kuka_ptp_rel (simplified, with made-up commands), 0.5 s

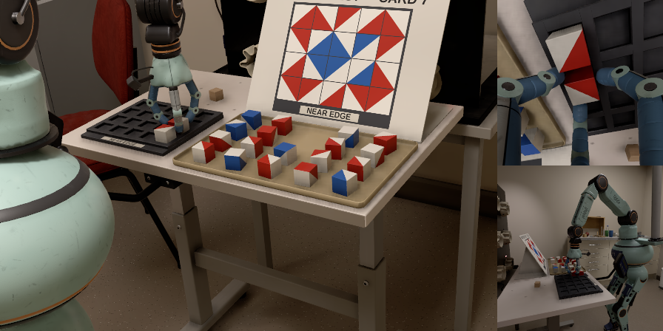R joints -14 47 102 -3 23 -28, 463 122 762, 1 1 -100, 72 70 2, 41, tips 0 -28 147, 24 14 147, -26 15 147. Torso joints 281. Base. Camera -538 -780 1312, 72 52 -45, 55 -83 -9

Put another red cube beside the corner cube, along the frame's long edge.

PTP_REL {A1 0.54, A2 -3.27, A3 1.21, A4 0.44, A5 2.01, A6 0.03}
GRIP(45.9)
SET_thumb({thumb_x 0.0, thumb_y -1.3, thumb_z 0.0})
